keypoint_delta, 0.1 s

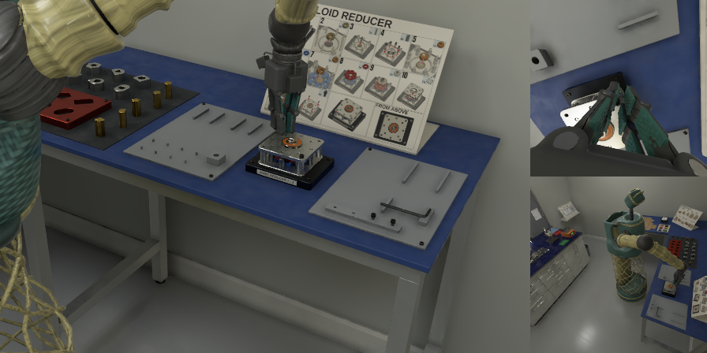R 69 648 1371, 0 100 0, 89 0 45, 12. Base. Camera 722, 2 50 87, 100 -5 0

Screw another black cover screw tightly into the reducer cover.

R504500501500501500499501500 B500500500
